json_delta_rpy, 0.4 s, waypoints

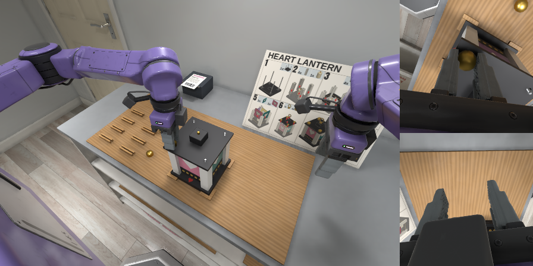R 543 -348 191, 0 0 -100, -98 -18 0, 56. L 415 12 176, -7 1 -100, 95 32 -6, 23. Base. Camera 173 -265 580, 55 41 -73, 55 -83 -5

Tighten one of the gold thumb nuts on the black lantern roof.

{"right": {"position": {"x": -0.1, "y": -0.1, "z": 0.0}}, "left": {"position": {"x": 0.2, "y": -0.1, "z": -0.1}, "rotation": {"roll": -3.4, "pitch": -0.8, "yaw": -53.3}, "grip": 0.00}, "base": {"forward": 0.1, "left": 0.0, "turn_left": 0.0}}
